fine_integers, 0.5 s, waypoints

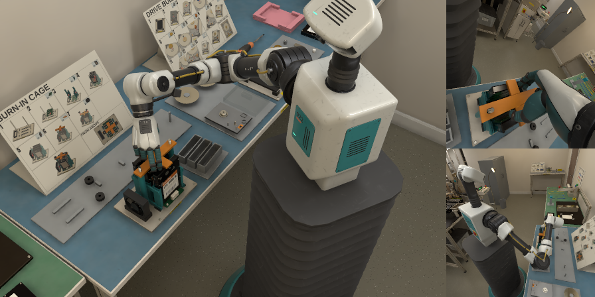R 371 -293 1041, -2 1 -100, 25 97 1, 62, tips 16 8 124, 24 86 125, 6 86 125, -10 40 66, -21 40 59. Base. Camera 589 668 2154, -28 -61 -74, -91 41 1
37092,-29279,104129,-3864,-30974,-135,6208,1552,849,12441,2354,8554,12526,630,8562,12543,-979,3971,6606,-2119,3970,5895,0,0,0

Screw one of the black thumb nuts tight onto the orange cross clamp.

37405,-29910,108055,-5144,-30789,-166,5405,1494,1561,12444,2355,8127,12528,629,8140,12447,-978,4072,6533,-2161,3864,5957,-2,-7,1
